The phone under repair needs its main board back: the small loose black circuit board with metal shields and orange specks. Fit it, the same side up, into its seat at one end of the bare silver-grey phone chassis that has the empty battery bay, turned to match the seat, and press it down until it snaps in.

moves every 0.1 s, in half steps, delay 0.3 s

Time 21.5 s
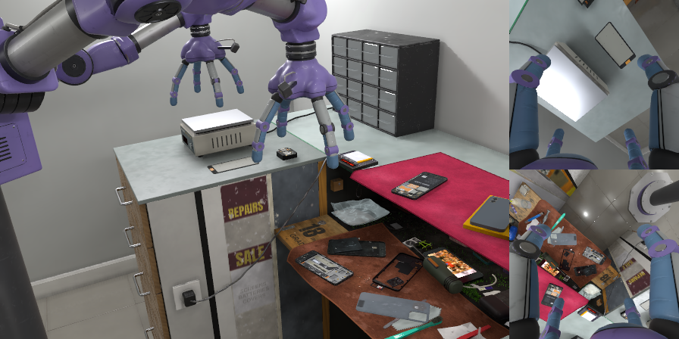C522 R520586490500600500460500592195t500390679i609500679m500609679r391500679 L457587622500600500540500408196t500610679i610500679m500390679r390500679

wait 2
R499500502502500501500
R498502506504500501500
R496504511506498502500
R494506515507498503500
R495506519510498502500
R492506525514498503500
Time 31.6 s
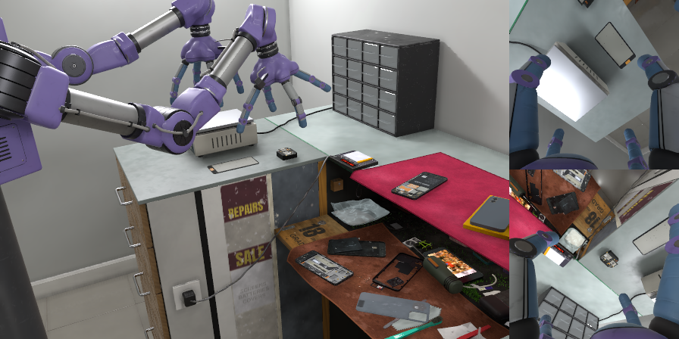C522 R516597587522597510460500592162t500407679i646500657m500589679r354500658 L457587622500600500540500408196t500610679i610500679m500390679r390500679

R498512510499500502500t500508500m500489500
R498512510499500502500t500508500m500489500
R500510511499500502500t500508500m500488500
R500510511499500502500t500508500m500488500
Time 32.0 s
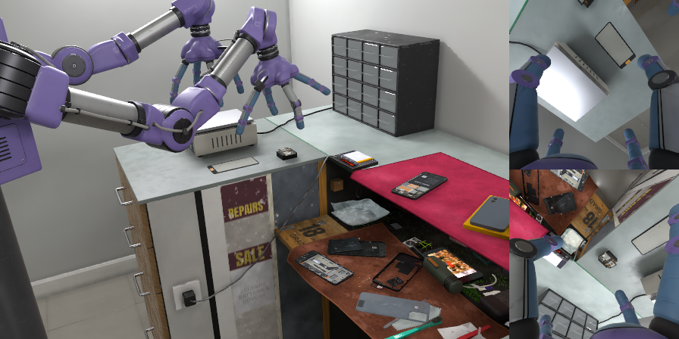C522 R515599588521597509460500592143t500415679i646500657m500577679r354500658 L457587622500600500540500408196t500610679i610500679m500390679r390500679

R499510513499500502500t500508500m500488500
R498512512499500502500t500511500m500494500
R498514510499500502500t500511500m500495500
R500514511499500502500t500512500
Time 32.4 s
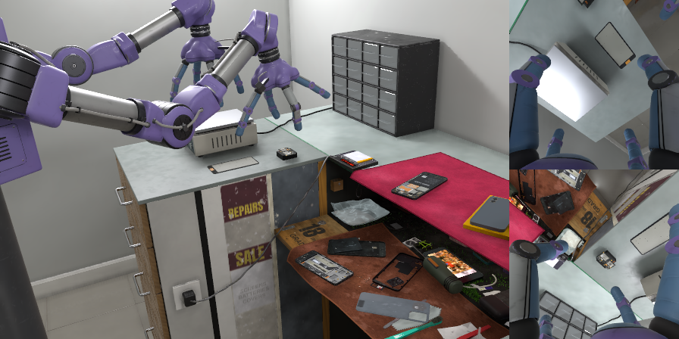C522 R515602591519598508460500592115t500427679i646500657m500561679r354500658 L457587622500600500540500408196t500610679i610500679m500390679r390500679

R499514513499500502500t500502499m500495499
R499512513501500503500t500511497i497500503m500483495r504500504
R499512513t500503499i500500501m500498499r499500500
R500514511499500502500t500510499i497500503m500492498r504500503
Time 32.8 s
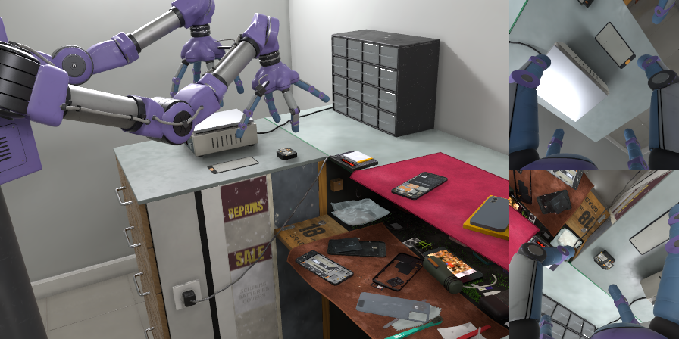C522 R515605593517598507460501592095t500441679i646500657m500555679r354500658 L457587622500600500540500408196t500610679i610500679m500390679r390500679

R498514512t500499501i501500499m500509502r499500499
R499512513499500502500m500508502r497500497
R500512511499500502500t500497501r495500496
R500512511499500502500r495500496
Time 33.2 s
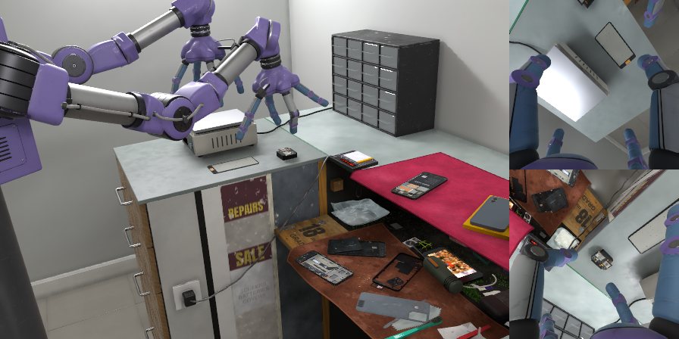C522 R514608596515599506460500592078t500448678i644500659m500546677r359500662 L457587622500600500540500408196t500610679i610500679m500390679r390500679

R498514510499500502500r497500497
R500512511499500502500
R498512510499500502500r498500498
R498512510501500503500
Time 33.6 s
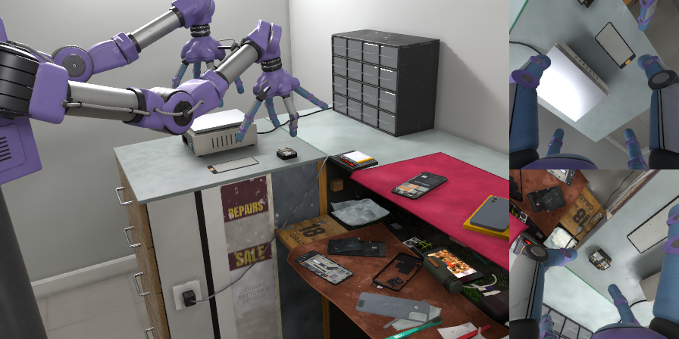C522 R514611598514599506460500592089t500445679i646500658m500554679r355500658 L457587622500600500540500408196t500610679i610500679m500390679r390500679

R498510510
R499510508499500502500
R498508510
R498508510499500502500
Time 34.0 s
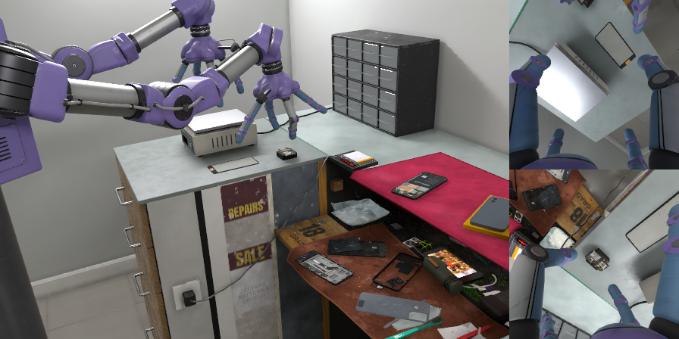C522 R514613600512599505460500592089t500445679i646500658m500555679r356500660 L457587622500600500540500408196t500610679i610500679m500390679r390500679

R499508508
R500508506
R500508506
R500506506499500502500
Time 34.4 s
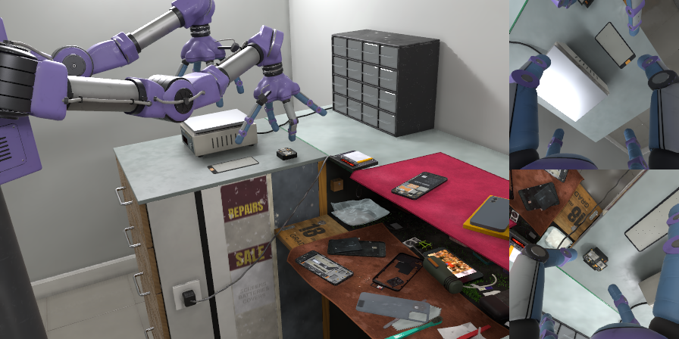C522 R514615602511599504461500592089t500445679i646500658m500555679r356500659 L457587622500600500540500408196t500610679i610500679m500390679r390500679

hold
R502498501
hold
hold
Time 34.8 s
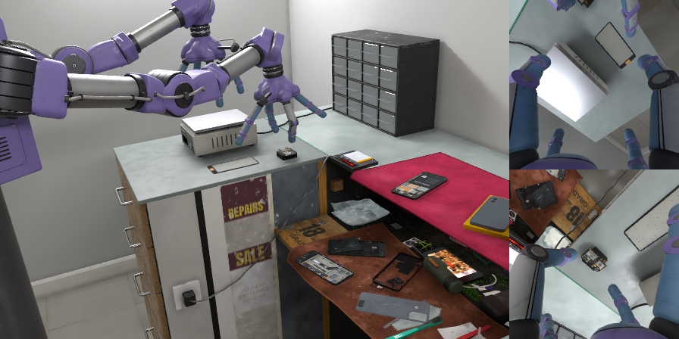C522 R513616603510599504461500592089t500445679i646500658m500555679r356500659 L457587622500600500540500408196t500610679i610500679m500390679r390500679

R500506500t500504500m500495500r498500498
R500510500
R500514500t500501500m500498500
R502514501t500507498i497500503m500490497r499500499
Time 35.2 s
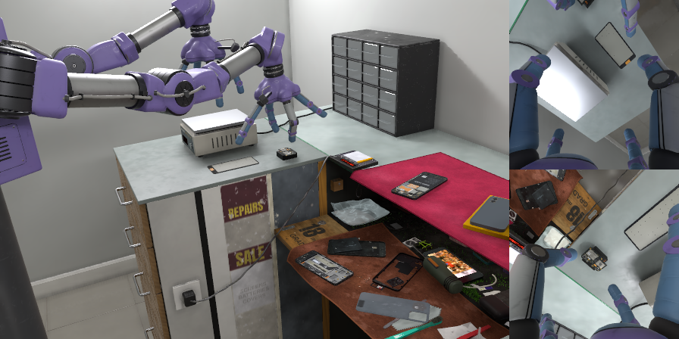C522 R514616603510599504461500592089t500446679i646500658m500554679r356500659 L457587622500600500540500408196t500610679i610500679m500390679r390500679

R501518503t500500501i501500500m500499500r497500497
R501520503t500505499i498500502m500492498r499500499
R501520503t500498501i501500499m500504501r495500496
R501518503501502498500
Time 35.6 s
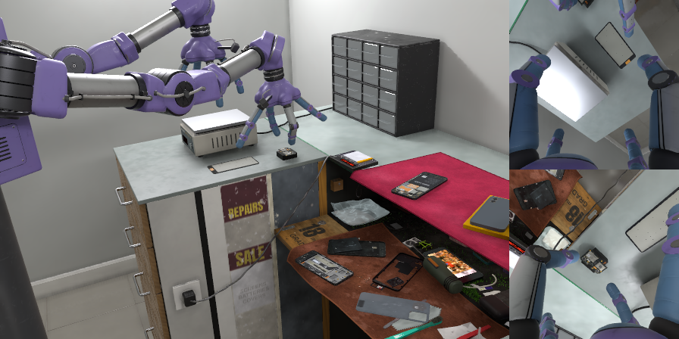C522 R514619603510599504461500592075t500452678i645500658m500546678r357500661 L457587622500600500540500408196t500610679i610500679m500390679r390500679

R503520503i503500497r497500497
R501522503
R504520501i503500497
R503520503502500501500i504500496
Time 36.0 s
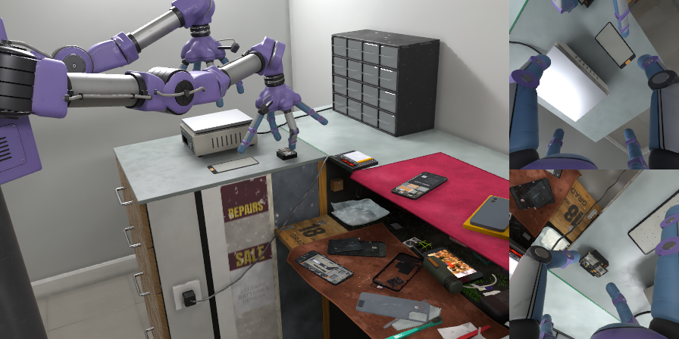C522 R514623604510599504461500592077t500451679i643500660m500548678r355500658 L457587622500600500540500408196t500610679i610500679m500390679r390500679

R503518503
R502518501
R502514501
R502510501
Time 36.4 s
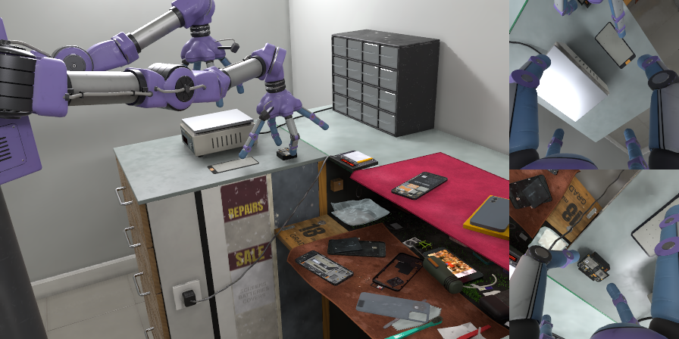C522 R515628604510599504461500592080t500450679i643500660m500550678r354500658 L457587622500600500540500408196t500610679i610500679m500390679r390500679

hold
hold
hold
R501502503t500505500i503500497m500496500
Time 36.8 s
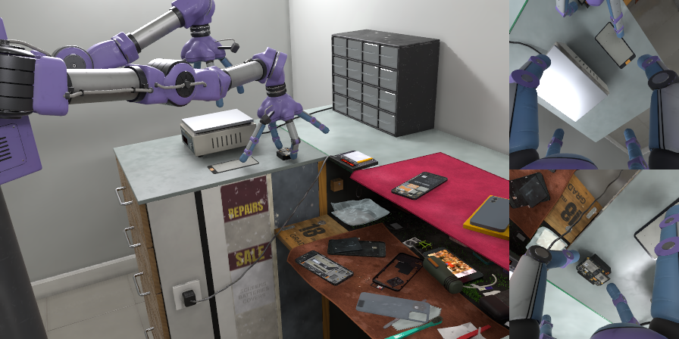C522 R515631605510599505461500592080t500450679i643500660m500550678r354500658 L457587622500600500540500408196t500610679i610500679m500390679r390500679

R501504503
Rt500505500m500496500
Rt500505500i503500497m500496500
Rt500505500m500496500
Rt500505500m500496500
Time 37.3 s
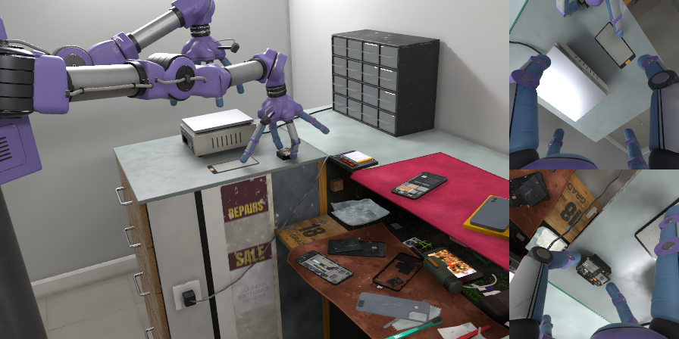C522 R515631605510599505461500592073t500454679i643500660m500547678r354500658 L457587622500600500540500408196t500610679i610500679m500390679r390500679

Rt500505500m500496500
Rt500502499m500498499
Rt500503498i501500499m500494498r505500505
Ri498500502r508500506
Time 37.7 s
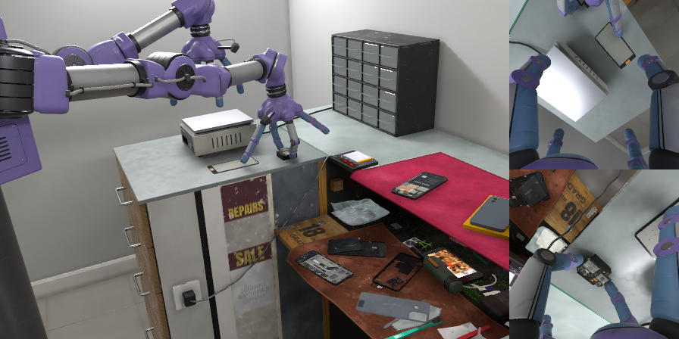C522 R515631605510599505461500592064t500460679i642500661m500543679r354500658 L457587622500600500540500408196t500610679i610500679m500390679r390500679

Rt500504499i496500503m500493498r508500506
Ri497500503r508500506
Ri497500502r508500505
Ri497500502r508500505
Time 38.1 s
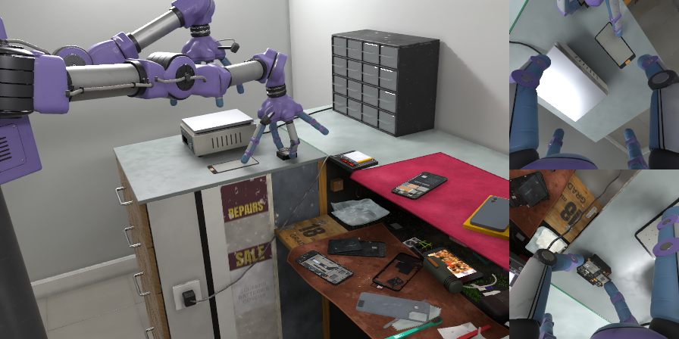C522 R515631605510599505461500592062t500460678i640500663m500543678r359500662 L457587622500600500540500408196t500610679i610500679m500390679r390500679

Rr507500504
hold
hold
hold
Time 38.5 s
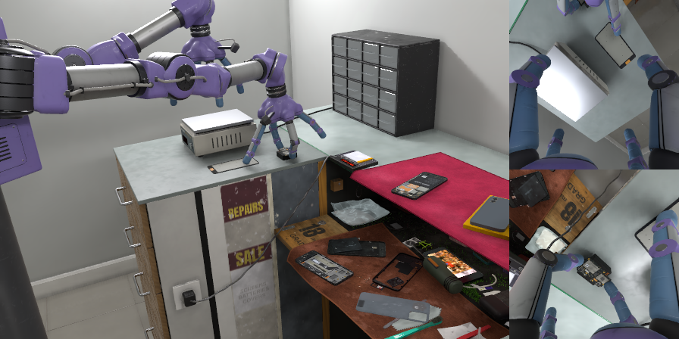C522 R515631605510599505461500592062t500460679i633500668m500542678r369500669 L457587622500600500540500408196t500610679i610500679m500390679r390500679

hold
R502496501
R502490501
R501484498
R499480497
R499480497
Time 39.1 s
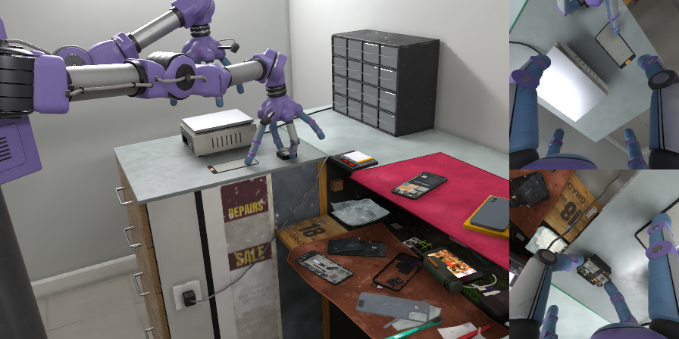C522 R515631605510599505461499592062t500460679i630500670m500542678r373500671 L457587622500600500540500408196t500610679i610500679m500390679r390500679

R499482497
R498480499
R498484499
R498486499
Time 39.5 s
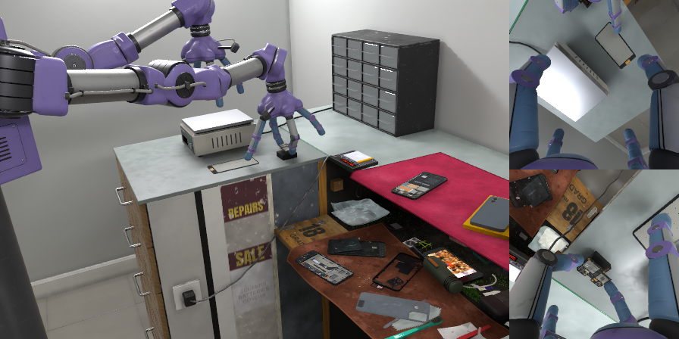C522 R515627604510599505461500592062t500460679i630500670m500542678r373500671 L457587622500600500540500408196t500610679i610500679m500390679r390500679

R498486499
R498492499
hold
hold
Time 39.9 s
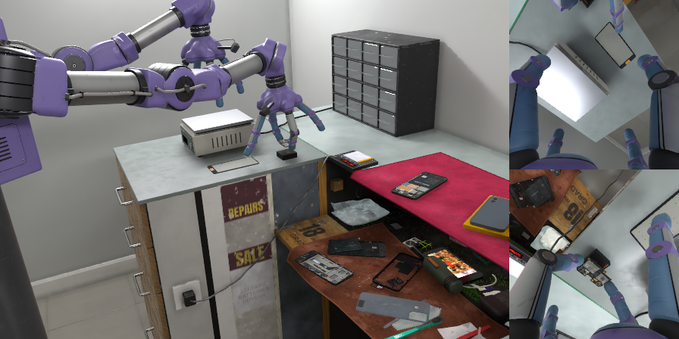C522 R515624604510599505461500592062t500460679i630500670m500542678r373500671 L457587622500600500540500408196t500610679i610500679m500390679r390500679

R503498493500504500500
R504498484500506500500
R504500478500508500500
R503500475499510502500
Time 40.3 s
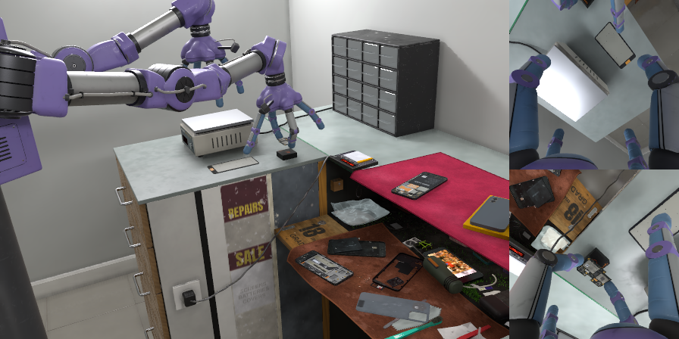C522 R515623604510599505461500592062t500460679i630500670m500542678r373500671 L457587622500600500540500408196t500610679i610500679m500390679r390500679

R505498472499514502500
R507496466499514502500
R506496464499514502500
R506496462499516502500
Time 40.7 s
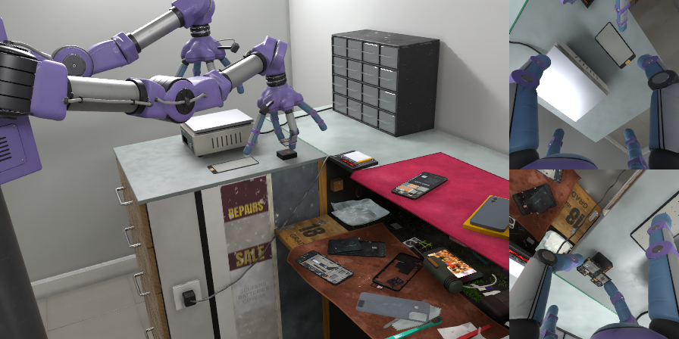C522 R516622600510599504467499594062t500460679i630500670m500542678r373500671 L457587622500600500540500408196t500610679i610500679m500390679r390500679

R508496458499518502500
R510496452499520502500
R509496450499520502500
R510496448501520503500
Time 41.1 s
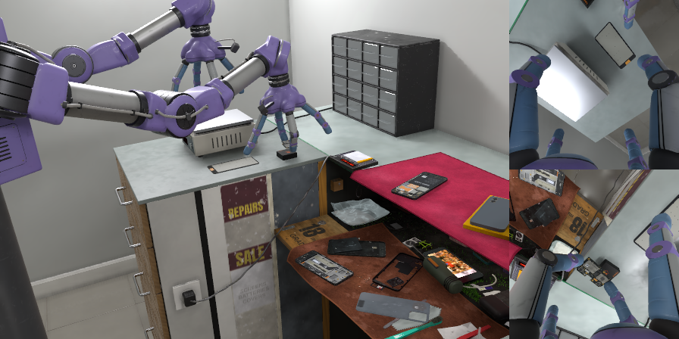C522 R517621593510599503478499597062t500460679i630500670m500542678r373500671 L457587622500600500540500408196t500610679i610500679m500390679r390500679

R512496447501522503500
R515496446499524504500
R515498444499524504500
R517500440499522502500
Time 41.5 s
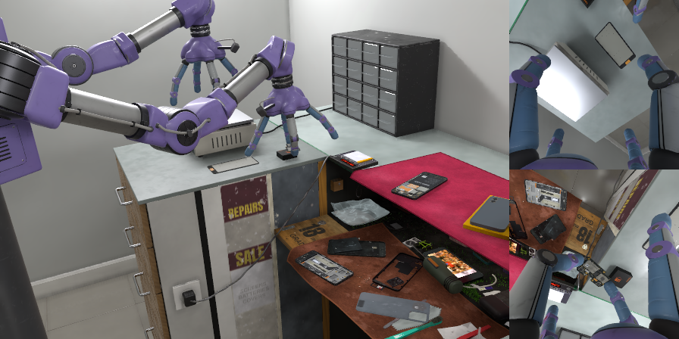C522 R519620582510600503493498600062t500460679i630500670m500542678r373500671 L457587622500600500540500408196t500610679i610500679m500390679r390500679

R517504436499522502500
R515506435499524504500
R515510435500524504500
R515512435501524503500
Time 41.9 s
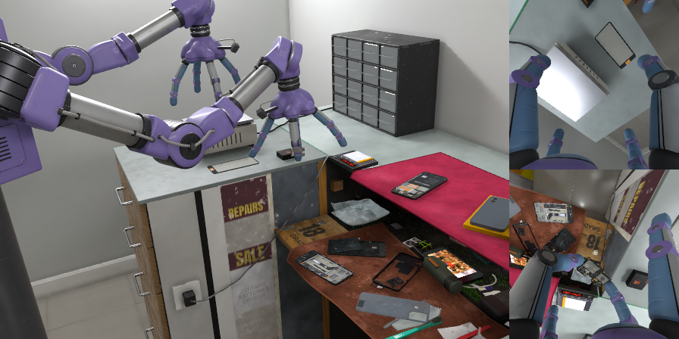C522 R522620570509600501510498599062t500460679i630500670m500542678r373500671 L457587622500600500540500408196t500610679i610500679m500390679r390500679

R515514435499524502500
R516516437499524504500
R518522438499522504500
R517526440499522502500
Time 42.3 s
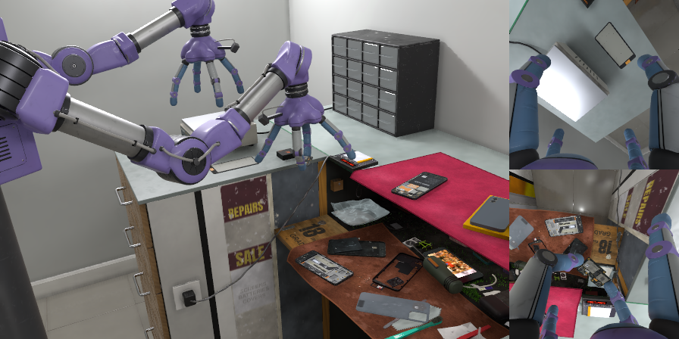C522 R526621556507600501528497596062t500460679i630500670m500542678r373500671 L457587622500600500540500408196t500610679i610500679m500390679r390500679

R515528446501522503500
R516530448501522503500
R515532450499520502500
R514534452499520502500
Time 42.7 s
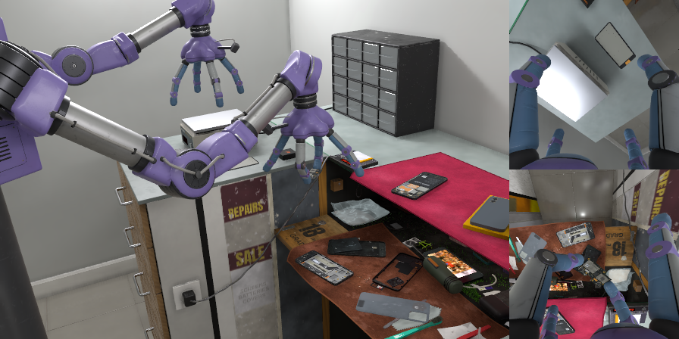C522 R529626543506600499544498590062t500460679i630500670m500542678r373500671 L457587622500600500540500408196t500610679i610500679m500390679r390500679

R513538456501518503500
R514542458502518501500
R511546461500516500500
R509544467500516500500
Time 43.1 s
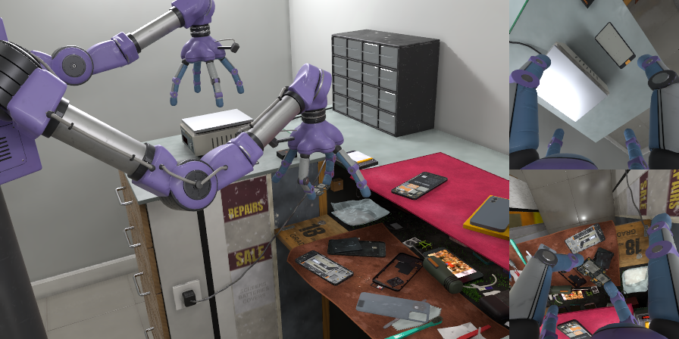C522 R532633532504600498557499582062t500460679i630500670m500542678r373500671 L457587622500600500540500408196t500610679i610500679m500390679r390500679

R510542469500514500500
R510542469499514502500
R508542473499512502500
R509540476502512501500
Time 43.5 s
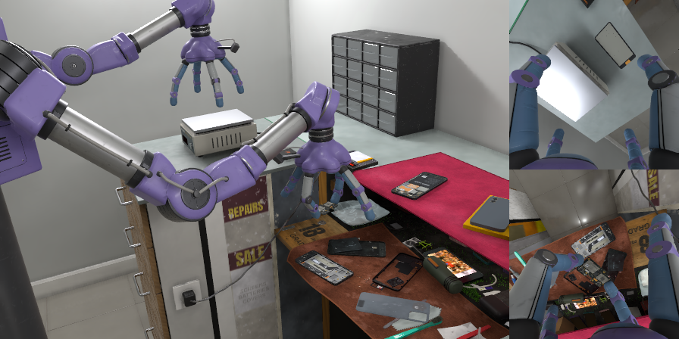C522 R535642524503600498567499574062t500460679i630500670m500542678r373500671 L457587622500600500540500408196t500610679i610500679m500390679r390500679

R508538480503510499500
R508536480500508500500
R507534483500506500500
R506530485500506500500
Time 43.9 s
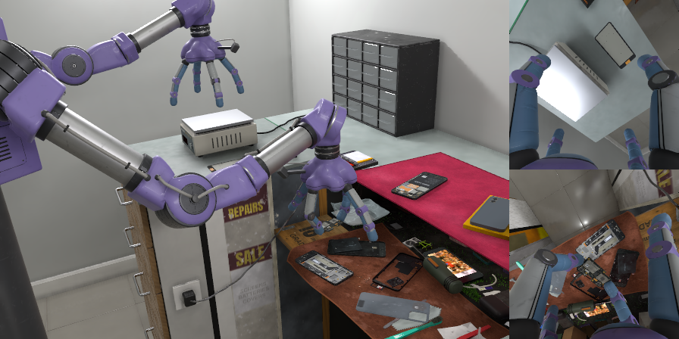C522 R537651518501600498574500567062t500460679i630500670m500542678r373500671 L457587622500600500540500408196t500610679i610500679m500390679r390500679

R506528485500506500500
R504524489
R504520489501502498500
R503516493501502498500
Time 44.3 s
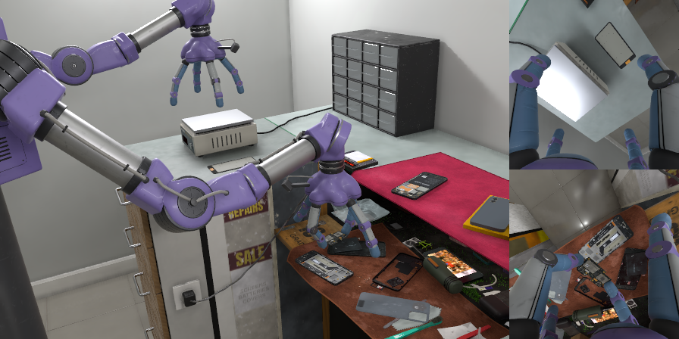C522 R539658514501600498578500563062t500460679i630500670m500542678r373500671 L457587622500600500540500408196t500610679i610500679m500390679r390500679

R501508496500502500500
R500502500
hold
hold
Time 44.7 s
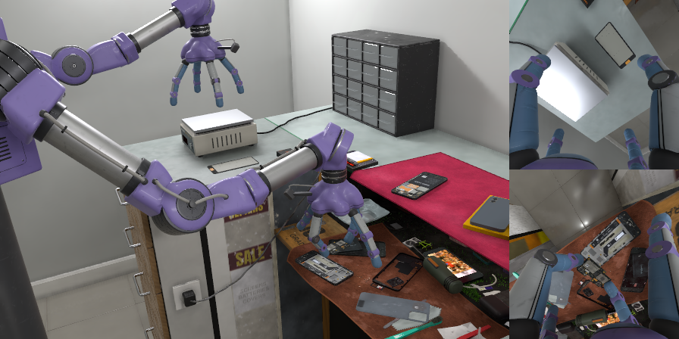C522 R539663512501600499579500561062t500460679i630500670m500542678r373500671 L457587622500600500540500408196t500610679i610500679m500390679r390500679

R500506500m500495499
R500510500i506500495m500496499r499500500
R500514500t500503499i507500495r497500499
R500518500i508500494m500496499r496500498
R500520500m500497499r496500498
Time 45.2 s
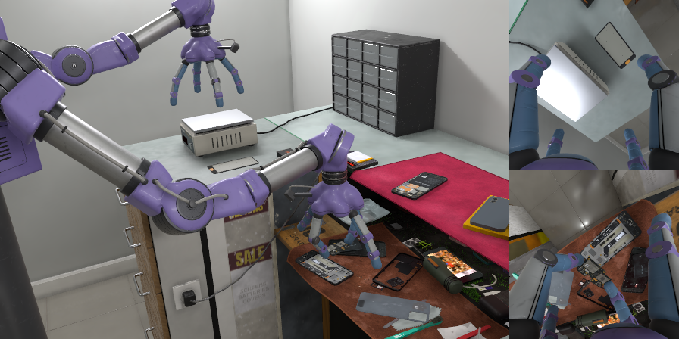C522 R540664512501600498579500561062t500461679i630500670m500542679r373500671 L457587622500600500540500408196t500610679i610500679m500390679r390500679

R500518500t500502499i505500496r497500498
R502518501i505500496r497500498
R502522501r498500498
R500522500r498500498
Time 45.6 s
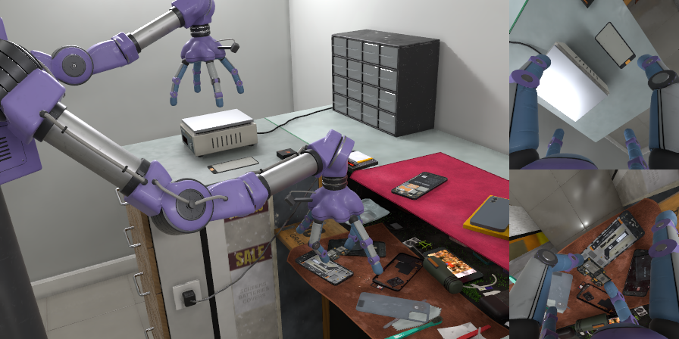C522 R540667512501600498579500561062t500461679i634500667m500543679r368500669 L457587622500600500540500408196t500610679i610500679m500390679r390500679

R500522500i504500497
R501522498r498500499
R501520498
R501520498
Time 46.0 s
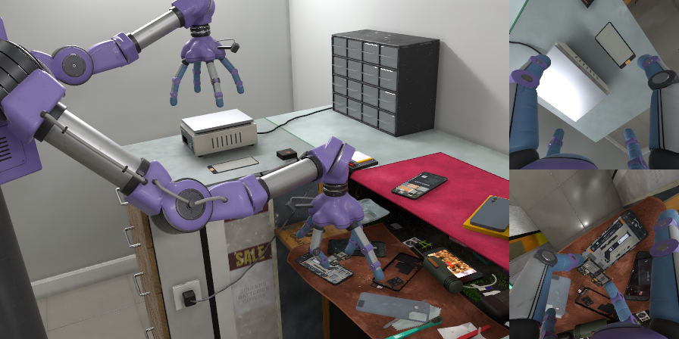C522 R540672512501600498579500561063t500461679i636500666m500543679r366500667 L457587622500600500540500408196t500610679i610500679m500390679r390500679

R500520500
R500518500
R500516500
R500512500
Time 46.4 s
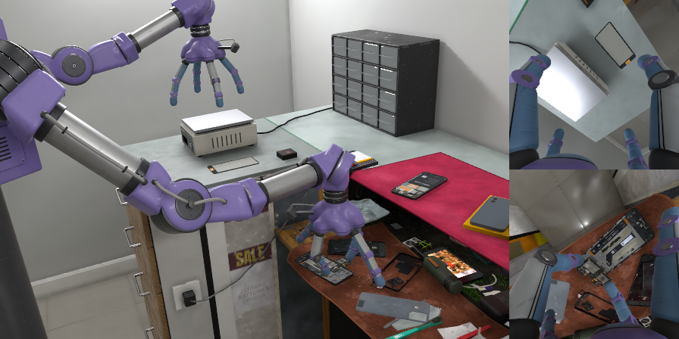C522 R540676512501600498579500561063t500460679i640500663m500543679r364500665 L457587622500600500540500408196t500610679i610500679m500390679r390500679

R500510500501502498500
hold
hold
R500500500
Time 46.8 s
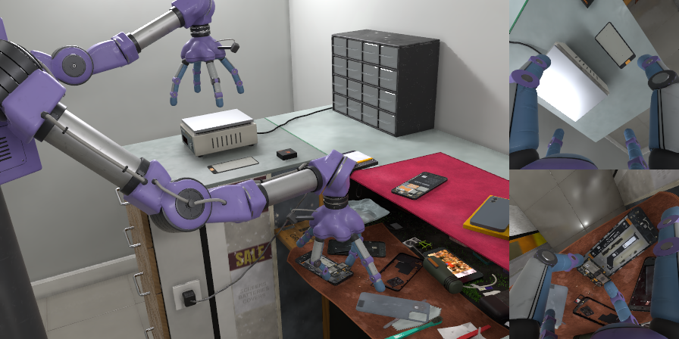C522 R540680512501600498579500561063t500461679i640500663m500543679r364500666 L457587622500600500540500408196t500610679i610500679m500390679r390500679

hold
Ri501500499
Rt500501500m500497499r499500499
Rr498500499
R500502500i503500498r498500498
R500502500498500499500m500498499r498500498
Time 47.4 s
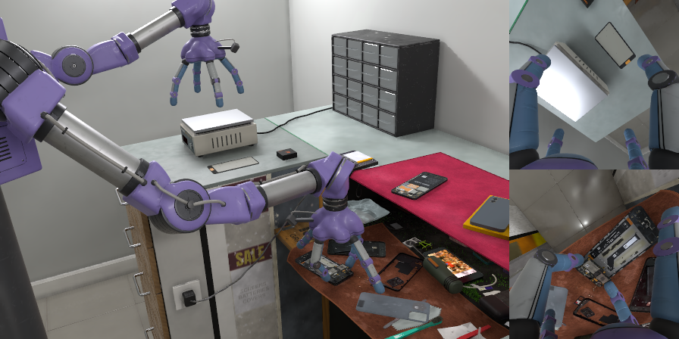C522 R540680512502600499580499560063t500461679i640500663m500543679r364500666 L457587622500600500540500408196t500610679i610500679m500390679r390500679

Ri503500497r497500497
R499502502i502500498
Ri499500500m500498500r492500494
R500502500499498497500i499500501
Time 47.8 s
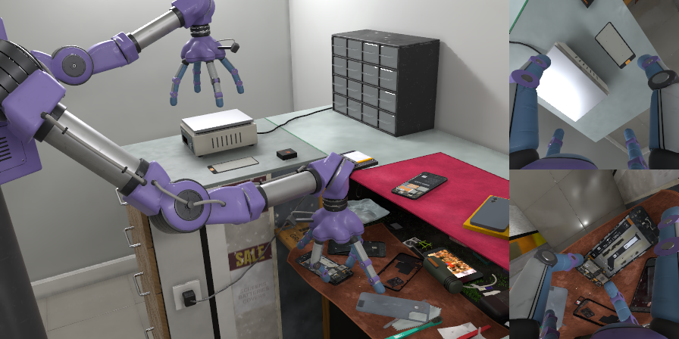C522 R540681512502600498580500560063t500460679i640500663m500543679r364500666 L457587622500600500540500408196t500610679i610500679m500390679r390500679

hold
R500502500
hold
Ri500500499
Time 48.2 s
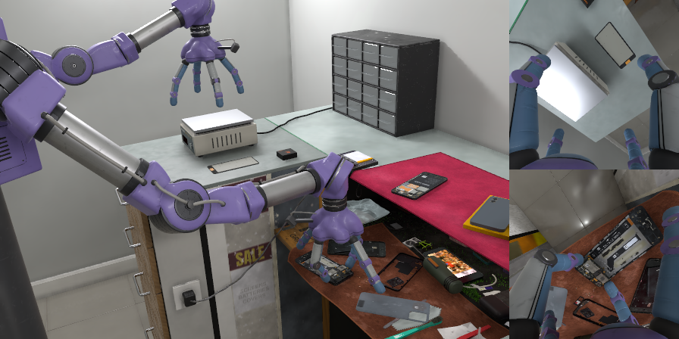C522 R540681512503600498580499561063t500460679i641500662m500543679r361500663 L457587622500600500540500408196t500610679i610500679m500390679r390500679

hold
Ri501500499
hold
hold
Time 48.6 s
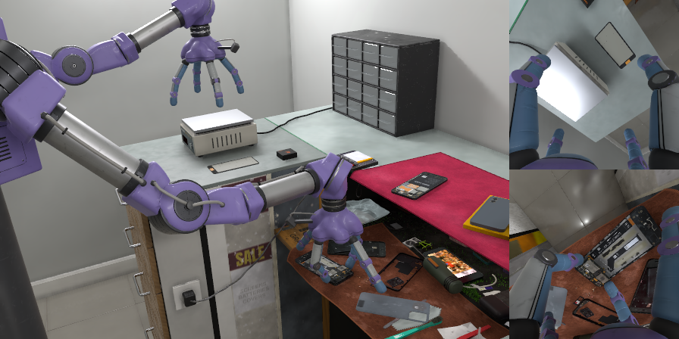C522 R540681512503600497579499561063t500460679i640500663m500543679r359500662 L457587622500600500540500408196t500610679i610500679m500390679r390500679

hold
R500502500
hold
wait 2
Rt500501500m500499500r499500499
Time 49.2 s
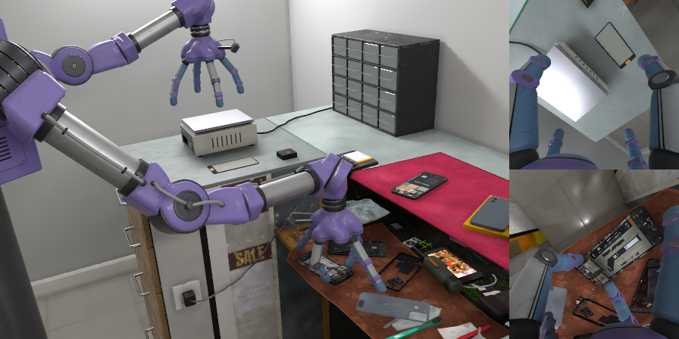C522 R540681512503600497579499561063t500460679i641500661m500543679r359500662 L457587622500600500540500408196t500610679i610500679m500390679r390500679

Rt500501500m500499500r499500500
Rt500498500m500502500
Rt500495500m500504500
Rt500491500i501500499m500507500r498500499
Ri503500498m500504500r497500497
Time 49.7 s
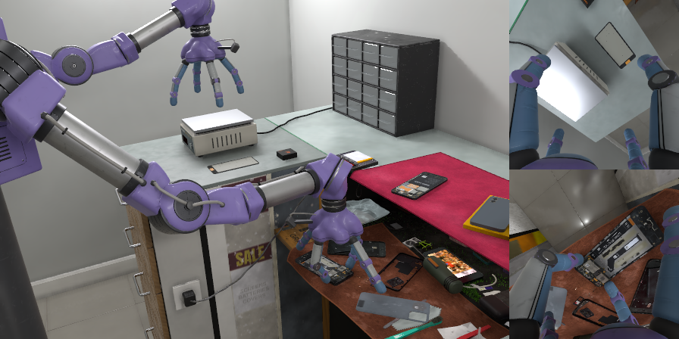C522 R540681512503600497579499561064t500460679i641500661m500543679r360500663 L457587622500600500540500408196t500610679i610500679m500390679r390500679

Ri504500497r497500497
Rr497500497
Rt500500499i501500499
hold
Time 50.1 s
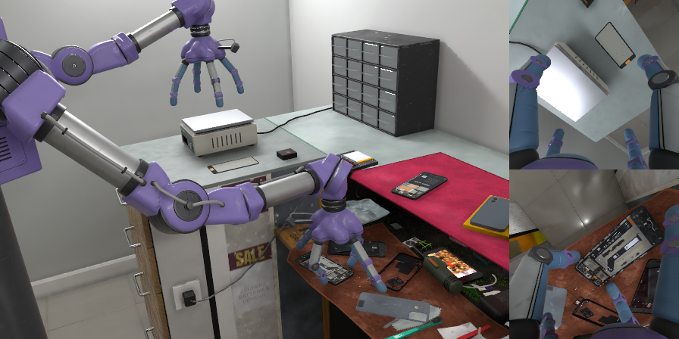C522 R540681512503600497579499561078t500452679i643500660m500549679r358500661 L457587622500600500540500408196t500610679i610500679m500390679r390500679

Ri501500499r495500496
Ri502500498
Rr496500496
hold
Ri503500497r499500499
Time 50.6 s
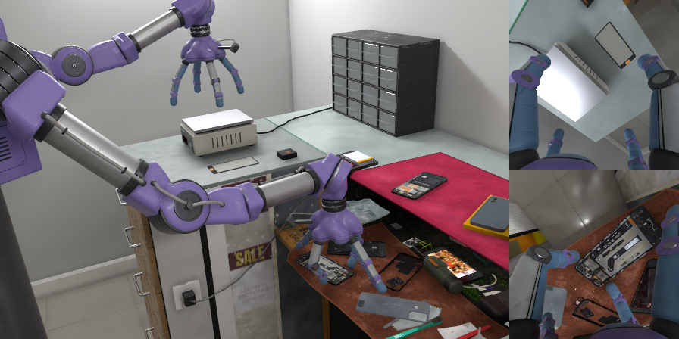C522 R540681512503600497579499561079t500451678i644500659m500549679r357500660 L457587622500600500540500408196t500610679i610500679m500390679r390500679

hold
hold
R500490500t500511500i502500498m500487499
R500482500502500501500
R500484500t500511500m500487499
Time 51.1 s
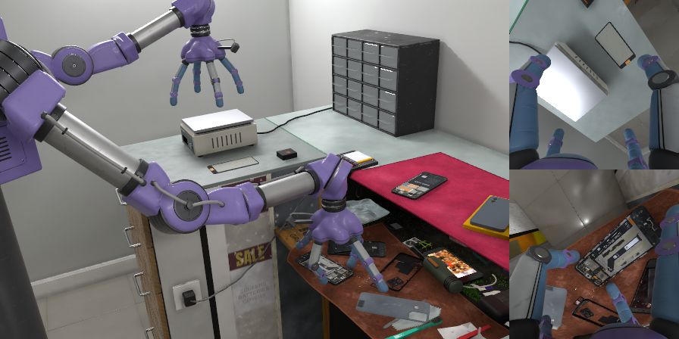C522 R540681512503600497579499561079t500451678i644500660m500549679r354500657 L457587622500600500540500408196t500610679i610500679m500390679r390500679

R500492500501500503500t500511500m500488500
R502498501501500503500t500511500m500489500
R502498501503500503500t500511500m500488500
Rt500511500m500488500
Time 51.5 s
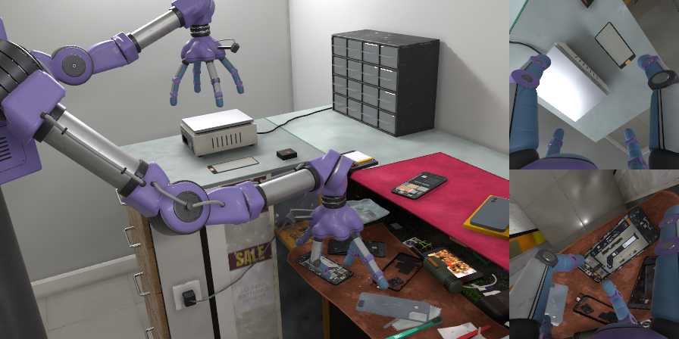C522 R540679512503600498579499561052t500463679i643500661m500535678r354500657 L457587622500600500540500408196t500610679i610500679m500390679r390500679

R501500503t500506500m500495500
Rt500508496i502500498m500488494r503500503
Rt500504500i503500497m500496500r501500500
Rt500507496i502500498m500488494r502500502
